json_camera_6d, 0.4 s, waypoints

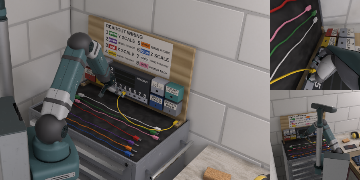R -84 18 2140, 61 55 57, -49 -30 82, 16, tips 15 10 124, 21 42 116, 5 40 64. Base. Camera 1118, 6 -87 -48
{"arm": {"position": [-0.084, 0.018, 2.140], "rotation": [-0.619, 0.781, -0.081, -0.490, -0.304, 0.817], "gripper": 0.016, "thumb": [0.015, 0.010, 0.124], "index": [0.021, 0.042, 0.116], "middle": [0.005, 0.040, 0.064]}, "base": [0.000, 0.000, 0.000]}

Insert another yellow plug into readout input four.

{"arm": {"position": [-0.081, 0.020, 2.136], "rotation": [-0.619, 0.781, -0.079, -0.487, -0.303, 0.819], "gripper": 0.016, "thumb": [0.015, 0.010, 0.125], "index": [0.021, 0.042, 0.116], "middle": [0.005, 0.040, 0.064]}, "base": [0.000, 0.000, 0.000]}
